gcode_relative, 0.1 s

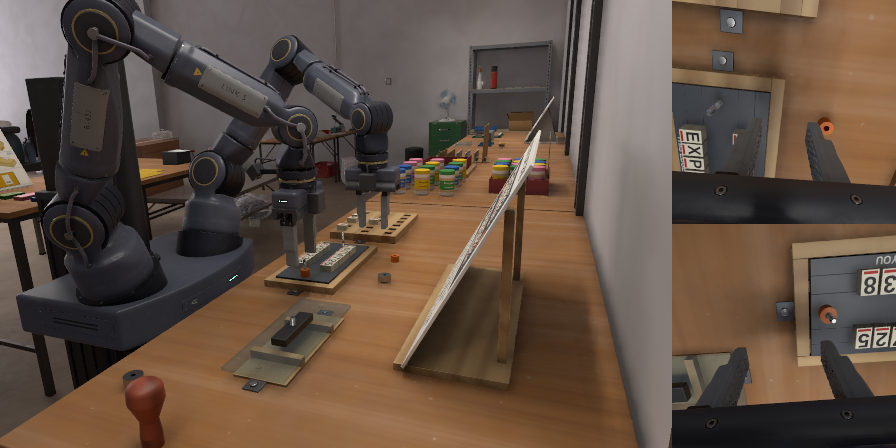R 419 -68 83, 0 0 -100, 0 100 0, 64. L 476 175 78, 0 0 -100, 100 0 0, 39. Base. Camera 798 -829 361, -37 89 -26, 93 37 -4

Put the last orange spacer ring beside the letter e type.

T1 G91 G1 X8.0 Y-21.3 Z-0.2 A-0.4 B-0.1 C0.0 S104.4
T2 G91 G1 X16.5 Y-6.3 Z-7.0 A-0.1 B0.5 C0.2 S38.9
